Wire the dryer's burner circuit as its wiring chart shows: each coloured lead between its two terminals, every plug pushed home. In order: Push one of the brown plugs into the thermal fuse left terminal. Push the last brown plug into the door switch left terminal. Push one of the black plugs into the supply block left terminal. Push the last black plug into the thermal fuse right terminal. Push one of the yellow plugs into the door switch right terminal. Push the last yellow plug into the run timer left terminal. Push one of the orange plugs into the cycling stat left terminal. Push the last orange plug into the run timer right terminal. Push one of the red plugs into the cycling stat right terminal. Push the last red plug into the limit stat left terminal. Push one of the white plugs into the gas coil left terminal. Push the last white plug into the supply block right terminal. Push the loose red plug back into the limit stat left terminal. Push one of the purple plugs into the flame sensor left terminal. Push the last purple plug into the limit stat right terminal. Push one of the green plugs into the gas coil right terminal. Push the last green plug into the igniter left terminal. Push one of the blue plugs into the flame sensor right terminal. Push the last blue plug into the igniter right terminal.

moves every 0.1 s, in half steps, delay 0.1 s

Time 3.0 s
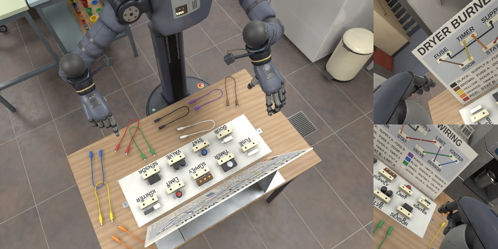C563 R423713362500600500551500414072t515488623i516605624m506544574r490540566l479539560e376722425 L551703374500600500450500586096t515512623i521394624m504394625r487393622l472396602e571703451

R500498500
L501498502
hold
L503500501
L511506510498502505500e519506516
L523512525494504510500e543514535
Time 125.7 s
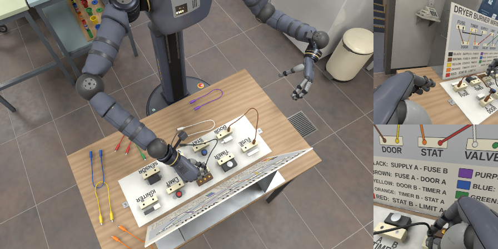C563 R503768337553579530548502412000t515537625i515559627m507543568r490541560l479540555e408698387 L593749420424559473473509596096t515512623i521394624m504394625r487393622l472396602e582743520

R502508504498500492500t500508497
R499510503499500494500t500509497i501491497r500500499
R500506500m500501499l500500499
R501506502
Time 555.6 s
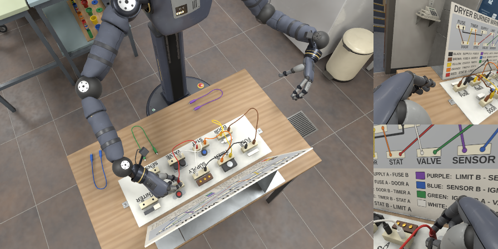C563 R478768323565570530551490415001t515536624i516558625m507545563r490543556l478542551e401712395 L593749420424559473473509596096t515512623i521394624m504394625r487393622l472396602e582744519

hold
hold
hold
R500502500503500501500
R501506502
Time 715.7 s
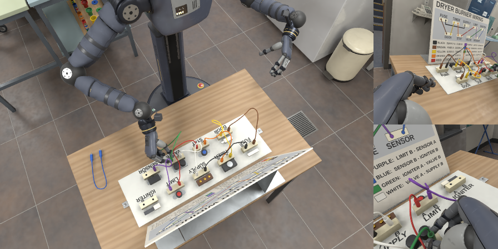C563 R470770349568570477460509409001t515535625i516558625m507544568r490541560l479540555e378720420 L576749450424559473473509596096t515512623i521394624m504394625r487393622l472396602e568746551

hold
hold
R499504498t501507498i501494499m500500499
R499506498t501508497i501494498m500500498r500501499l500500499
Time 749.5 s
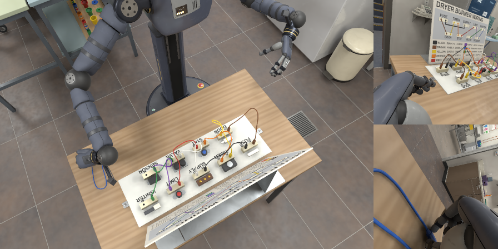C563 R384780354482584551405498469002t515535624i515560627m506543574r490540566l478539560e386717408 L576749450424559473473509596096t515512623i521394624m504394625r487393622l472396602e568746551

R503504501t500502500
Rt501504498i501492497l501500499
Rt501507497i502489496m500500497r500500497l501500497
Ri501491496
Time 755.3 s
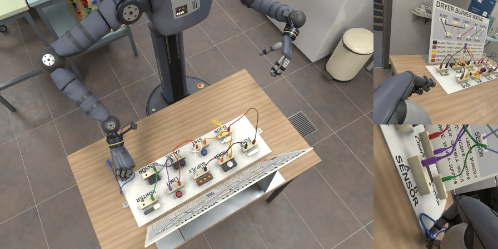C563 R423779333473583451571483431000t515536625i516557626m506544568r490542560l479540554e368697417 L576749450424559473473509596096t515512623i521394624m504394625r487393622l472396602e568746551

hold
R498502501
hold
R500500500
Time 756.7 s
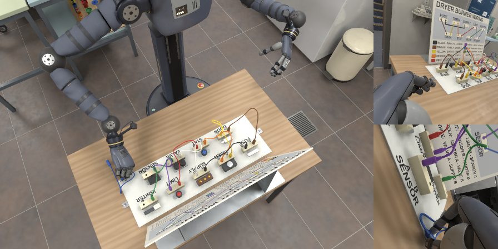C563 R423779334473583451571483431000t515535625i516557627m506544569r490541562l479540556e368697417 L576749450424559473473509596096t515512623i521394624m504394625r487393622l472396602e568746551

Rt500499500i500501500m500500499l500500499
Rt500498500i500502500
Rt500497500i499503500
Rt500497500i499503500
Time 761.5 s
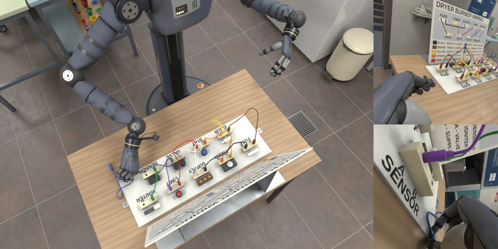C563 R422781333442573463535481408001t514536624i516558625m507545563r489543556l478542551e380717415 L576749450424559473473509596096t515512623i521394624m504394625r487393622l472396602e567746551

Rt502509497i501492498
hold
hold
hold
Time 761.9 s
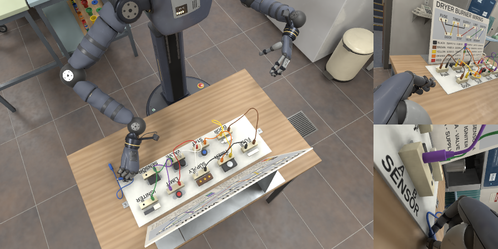C563 R422780333442573463535481408001t514536624i516558625m507545563r489543556l478542551e380717415 L576749450424559473473509596096t515512623i521394624m504394625r487393622l472396602e567746551

R499500498
hold
R499498498
Rt502506499i501495499
Rt502503499i500498499m500500501r500499501l501499501
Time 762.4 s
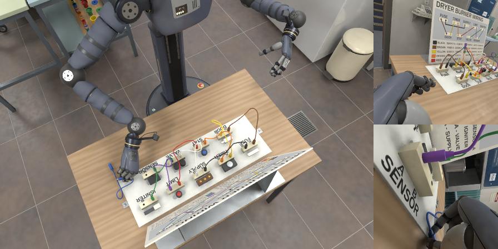C563 R422780333442573463535482408001t514536624i516559625m507545563r489543556l478542551e380717415 L576749450424559473473509596096t515512623i521394624m504394625r487393622l472396602e567746551

Rm500499503r500499502l501499502
Rr500499503l501499503
Rm499499503
hold
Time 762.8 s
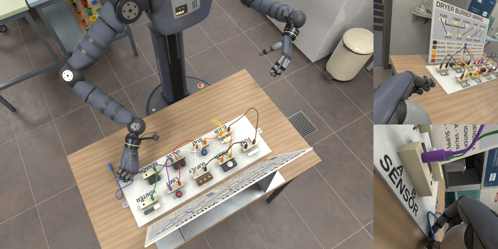C563 R422780333442573463535481408001t515535624i516559625m507544566r490542559l479541553e380717415 L576749450424559473473509596096t515512623i521394624m504394625r487393622l472396602e567746551

hold
hold
hold
Rt500505499i501495499r500500501
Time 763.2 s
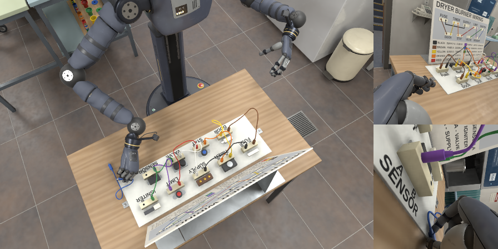C563 R422780333442573463535481408001t515535624i516560625m506544567r490542559l479541554e380717415 L576749450424559473473509596096t515512623i521394624m504394625r487393622l472396602e567746551

Rt500506499i501494499r501500500
Rm500501499r500500499l500500499
Rm500501498r500500498
Rt501507498i501493498
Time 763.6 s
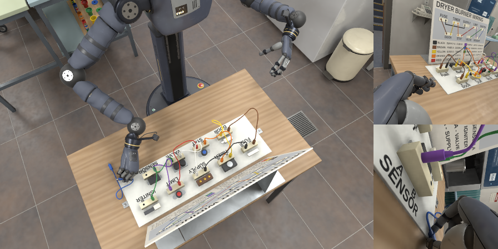C563 R422780333442573463535481408001t514535624i516559625m506544566r490542559l479541553e380717415 L576749450424559473473509596096t515512623i521394624m504394625r487393622l472396602e567746551

hold
hold
hold
hold
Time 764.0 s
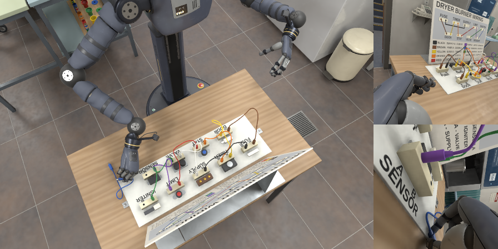C563 R422780333442573463535481408001t514536624i516559625m506545565r490542558l478541553e380717415 L576749450424559473473509596096t515512623i521394624m504394625r487393622l472396602e567746551

Rt501508498i501493498m500500499r500501499
Rt501509497i501492497l500501499
Rm500500498r500501498
Rl500501499
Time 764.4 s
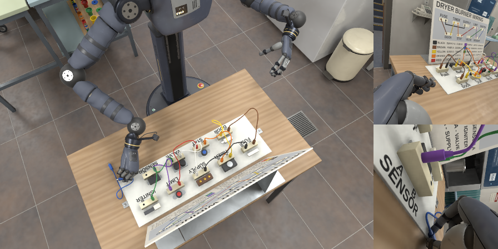C563 R422780333442573463535481408001t514536624i516558625m506545564r490543557l478541552e380717415 L576749450424559473473509596096t515512623i521394624m504394625r487393622l472396602e567746551

Rt502509497i501492498
hold
hold
hold
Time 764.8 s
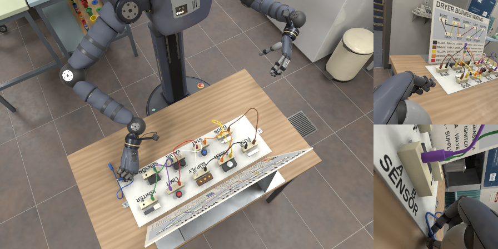C563 R422780333442573463535481408000t514536624i516558626m506545563r490543556l478542551e380717415 L576749450424559473473509596096t515512623i521394624m504394625r487393622l472396602e567746551

hold
hold
R500488500498502496500
R502476499498502492500
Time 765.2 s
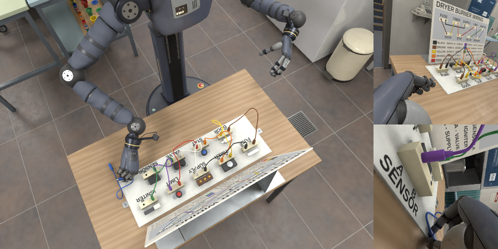C563 R422779333443573463535481408000t514536624i516558626m506545563r490543556l478542551e379717415 L576749450424559473473509596096t515512623i521394624m504394625r487393622l472396602e567746551

R502472499500504482500
R503476501501506475500
R501486502500504482500
hold
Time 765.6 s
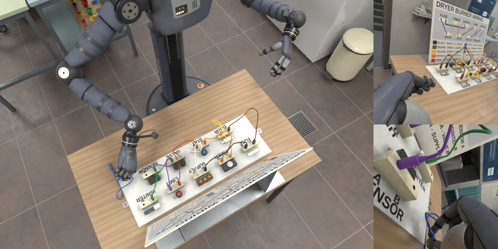C563 R423775333451580465529477407000t514536624i516558626m506545563r490543556l478542551e376712416 L576749450424559473473509596096t515512623i521394624m504394625r487393622l472396602e567746551

R500500500
hold
R500498500499500498500
R500492500500504487500
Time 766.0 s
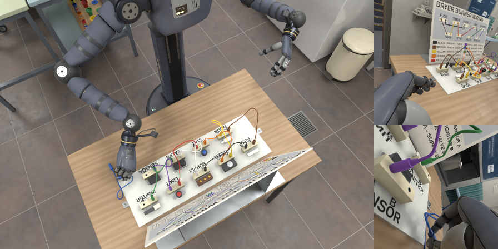C563 R423775333452580464529476407000t514536624i516558626m506545563r490543556l478542551e376712416 L576749450424559473473509596096t515512623i521394624m504394625r487393622l472396602e567746551

R500486500500506476500
R500484500501506469500
R503486501500508467500
R503486501500508467500e483468501
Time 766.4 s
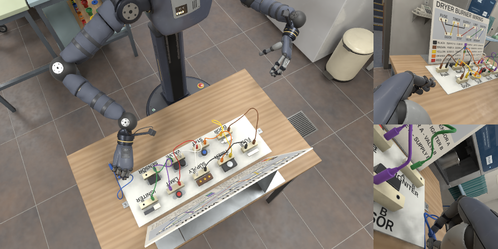C563 R424772333468589466518471406000t514536624i516558626m506545563r490543556l478542551e373708417 L576749450424559473473509596096t515512623i521394624m504394625r487393622l472396602e567746551

R503486501500508467500
R500484500500508467500
R501484502500508467500
R505486502500506467500
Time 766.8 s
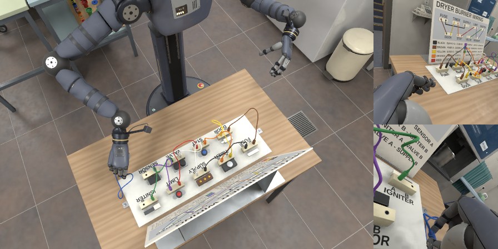C563 R425769333489594467505468406000t514536624i516558626m506545563r490543556l478542551e369701418 L576749450424559473473509596096t515512623i521394624m504394625r487393622l472396602e568746551

R510490502500506467500
R512490501500508467500
R512492501500508467500
R510492502500508467500
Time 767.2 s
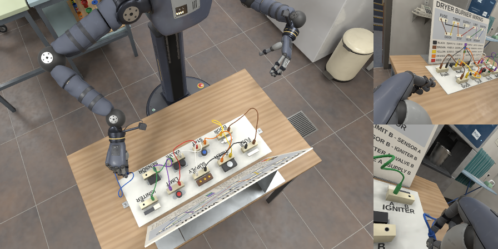C563 R429767333513593467491468406000t514536624i516558626m506545563r490543556l478542551e367697419 L576749450424559473473509596096t515512623i521394624m504394625r487393622l472396602e568746551

R510494502501508469500
R510494502499508470500
R510494502498508468500
R510494502500506467500
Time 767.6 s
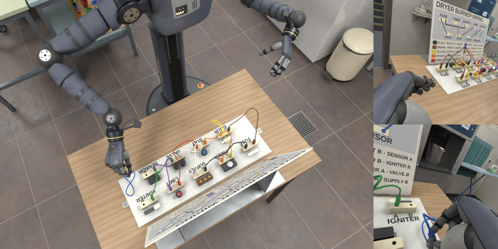C563 R431766334530589465479470407000t514536624i516558626m506545563r490543556l478542551e366695420 L576749450424559473473509596096t515512623i521394624m504394625r487393622l472396602e568746551

R510494502500506467500
R511494504500508467500
R513494505500508467500
R520498504500508467500e499528516
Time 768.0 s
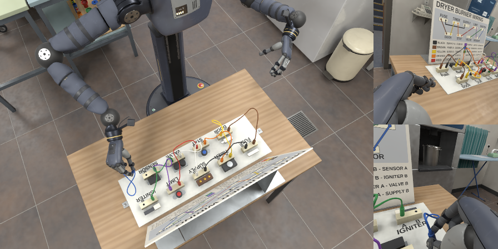C563 R434764334549579463468477408000t514536624i516558626m506545563r490543556l478542551e365697423 L576749450424559473473509596096t515512623i521394624m504394625r487393622l472396602e568746551

R526502503498508468500
R532504502499506470500
R534506501500506473500
R524510500499504483500
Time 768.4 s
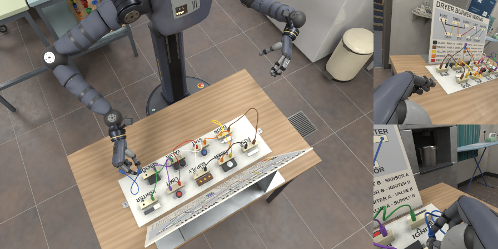C563 R441764335563566460459485410000t514536624i516558626m506545563r490543556l478542551e367708427 L576749450424559473473509596096t515512623i521394624m504394625r487393622l472396602e568746551

R515514499
R509512500499500498500
R507510501501500497500
R504510500
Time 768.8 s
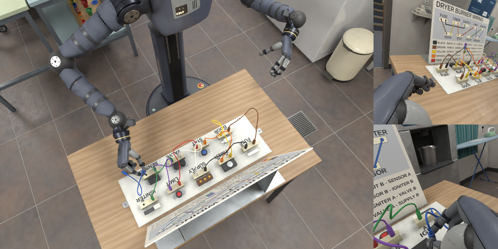C563 R444767335566563459458486410000t514536624i516558626m506545563r490543556l478542551e369714428 L576749450424559473473509596096t515512623i521394624m504394625r487393622l472396602e568746551

R502508499
hold
hold
hold
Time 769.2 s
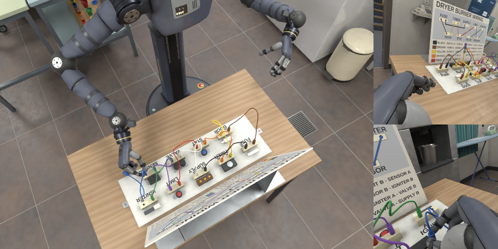C563 R444768334566563459458486410000t514536624i516558626m506545563r490543556l478542551e369715429 L576749450424559473473509596096t515512623i521394624m504394625r487393622l472396602e568746551

hold
hold
hold
R501502502498500501500
R503504501496500500500
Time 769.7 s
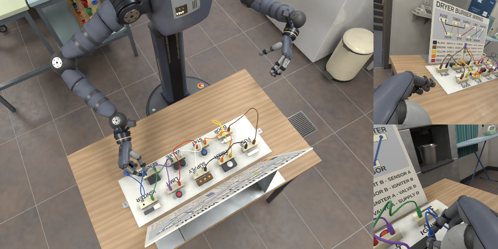C563 R444768334566563459458486410000t514536624i516558626m506545563r490543556l478542551e369715429 L576749450424559473473509596096t515512623i521394624m504394625r487393622l472396602e568746551

R502506499
R500504500498500501500
R500502500
hold
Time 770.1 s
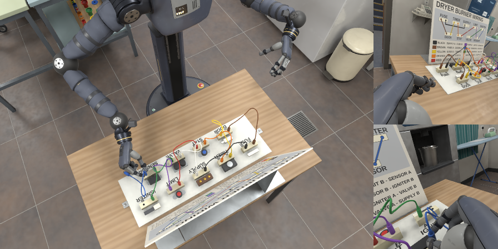C563 R444769335565563458458484411000t514536624i516559626m506545563r490543556l478542551e370717430 L576749450424559473473509596096t515512623i521394624m504394625r487393622l472396602e568746551

hold
hold
hold
hold
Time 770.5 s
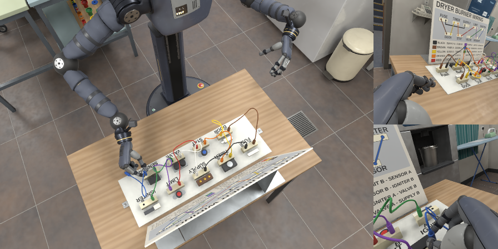C563 R444769334565563458458484411000t514536624i516559626m506545563r490543556l478542551e370717430 L576749450424559473473509596096t515512623i521394624m504394625r487393622l472396602e568746551

hold
hold
hold
R498500501
hold
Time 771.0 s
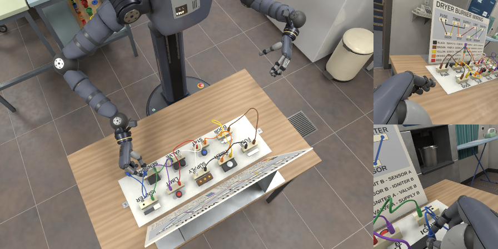C563 R444769335565563458458484411000t514536624i516559626m506545563r490543556l478542551e370717430 L576749450424559473473509596096t515512623i521394624m504394625r487393622l472396602e568746551

hold
R501502502
hold
hold
hold
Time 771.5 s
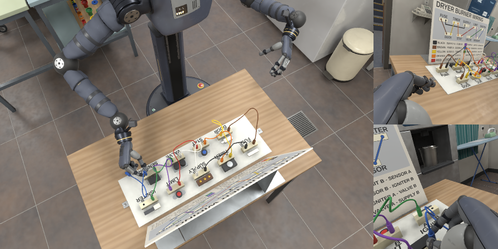C563 R444769335565563458458484411000t514536624i516558626m506545563r490543556l478542551e370717430 L576749450424559473473509596096t515512623i521394624m504394625r487393622l472396602e568746551

hold
R498502501
R498504501
R498506501
R499508498
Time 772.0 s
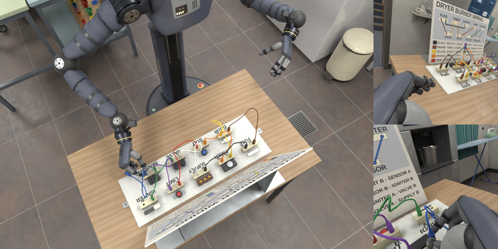C563 R444770335565563458458484411000t514536624i516558626m506545563r490543556l478542551e370718431 L576749450424559473473509596096t515512623i521394624m504394625r487393622l472396602e568746551

R500508500
R500510500t501510497i502489496
R500510500t500512496i502487495
R502510499t500514495i502486494
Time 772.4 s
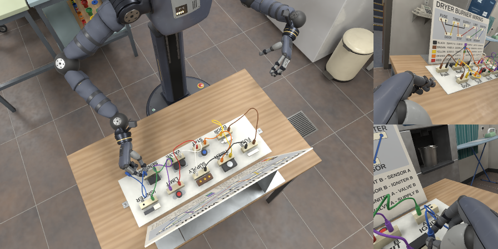C563 R444771335566563458458484411000t516537624i516558625m506545563r490543556l478542551e370719431 L576749450424559473473509596096t515512623i521394624m504394625r487393622l472396602e568746551

Rt500516494i503484494
Rt500518493i503483493
Rt500518493i503482493
R500506500
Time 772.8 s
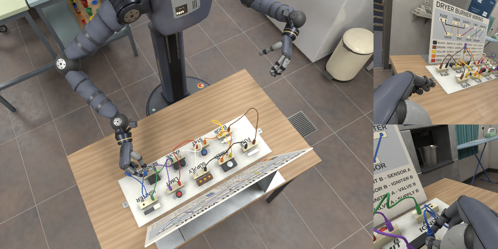C563 R444771335566563458458484411000t516537623i516558625m506545563r490543556l478542551e371719431 L576749450424559473473509596096t515512623i521394624m504394625r487393622l472396602e567746551

Ri503481493
hold
hold
hold
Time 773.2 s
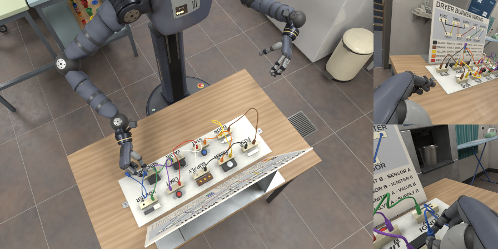C563 R444771335566563458458484411000t516538623i516558625m506545563r490543556l478542551e371720431 L576749450424559473473509596096t515512623i521394624m504394625r487393622l472396602e568746551

Rt499518493i504481492
hold
hold
hold
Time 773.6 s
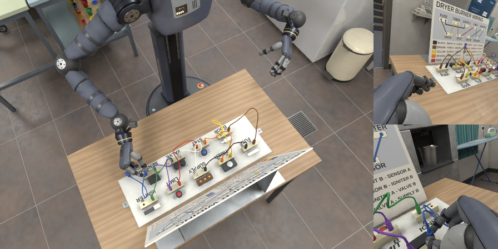C563 R444772335566563458458484411000t516537623i520558626m506545563r490543556l478542551e371720431 L576749450424559473473509596096t515512623i521394624m504394625r487393622l472396602e568746551

hold
hold
hold
R499502498t499514495i499485494
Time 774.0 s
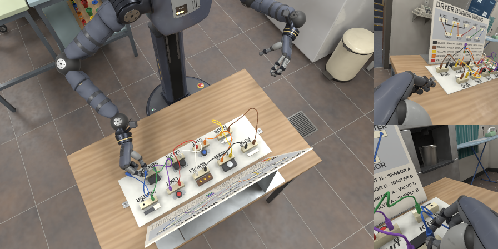C563 R444772335566563458458484411000t516537623i520558626m506545563r490543556l478542551e371720431 L576749450424559473473509596096t515512623i521394624m504394625r487393622l472396602e568746551

R501500497t499505499i499495499
Rt500499500i500501500
R501500497t500498500i501502500
Rt500497500i501503500
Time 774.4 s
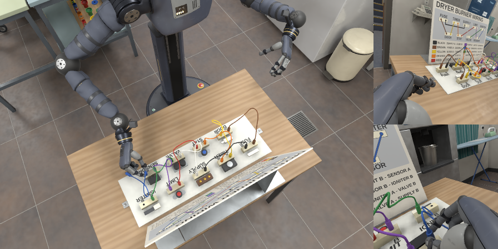C563 R444771335565563458458484411001t516536624i519560626m506545563r490543556l478542551e371719431 L576749450424559473473509596096t515512623i521394624m504394625r487393622l472396602e568746551

Rt500497500i501503500
hold
Rm500500501r500500501
Rt499498500i497501499m500499505r500498504l500499501
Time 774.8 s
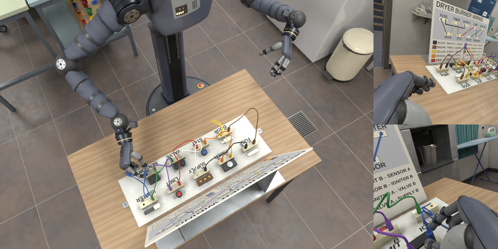C563 R444771335565563458458484411006t516533624i521563626m506545563r490543556l478542551e371719431 L576749450424559473473509596096t515512623i521394624m504394625r487393622l472396602e568746551

Rm500500506r500499503l501497504
Rt499498501i496501500m500500506r500497504l501498506
Ri497501500m500500506r500497504
Ri499500500m500499504l500500503
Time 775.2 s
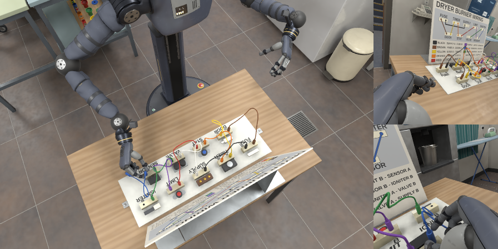C563 R444771335565563458458484411008t515530624i516564626m506544570r490540562l479539557e371719431 L576749450424559473473509596096t515512623i521394624m504394625r487393622l472396602e568746551

R500500500502500499500i499500500m500499503r500500502l500500502
R499498498508500498500m500500502r500500502
R500498496514502498500l500500501
R500498496517502499500r500501502l500500501
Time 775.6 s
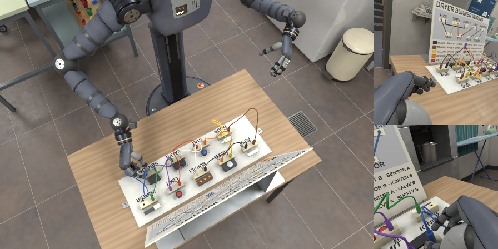C563 R444771334566564461457489410008t515530625i515564626m506543574r490539564l478539559e370716428 L576749450424559473473509596096t515512623i521394624m504394625r487393622l472396602e568746551

R501500497515500499500
R501498497515500499500
R501498497513500498500
hold
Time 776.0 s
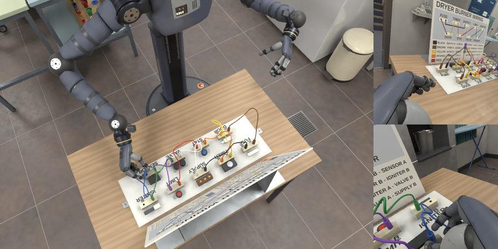C563 R445771334567567468457499410008t515530625i515564626m506543574r490540566l478539559e370710423 L576749450424559473473509596096t515512623i521394624m504394625r487393622l472396602e568746551

R498500501503500501500
hold
hold
Rt500506500i500494500
